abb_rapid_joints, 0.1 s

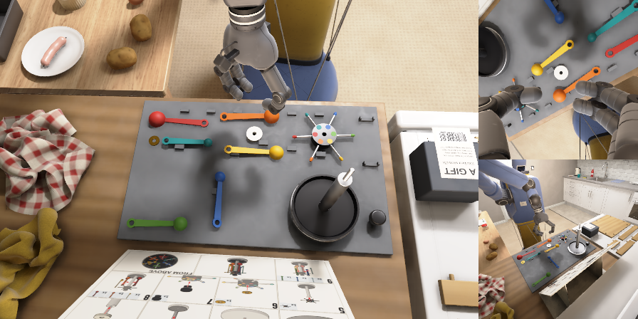R joints 139 22 -127 123 -48 15 -51, 669 -26 970, 23 11 -97, -49 -85 -21, 47, tips 0 -35 159, 15 34 160, -15 34 160. Torso joints 529. Base. Camera 1040 48 1555, -37 -12 -92, -21 98 -5
MoveAbsJ [138.6,21.9,-127.5,123.4,-47.8,14.6,-51.3], vmax, fine, tool0;
g_MoveTo 46.7;
Set_thumb [0.0,-35.4,158.8];
Set_index [15.2,33.9,159.8];
Set_middle [-15.2,33.6,160.3];
Set_torso [529.3];
Set_base [0.0,0.0,0.0];

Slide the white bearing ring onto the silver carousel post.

MoveAbsJ [135.8,20.3,-126.8,119.2,-50.8,19.9,-69.0], vmax, fine, tool0;
g_MoveTo 46.9;
Set_thumb [0.0,-35.7,159.0];
Set_index [15.2,34.2,160.3];
Set_middle [-15.2,34.2,160.3];
Set_base [0.1,0.0,0.0];
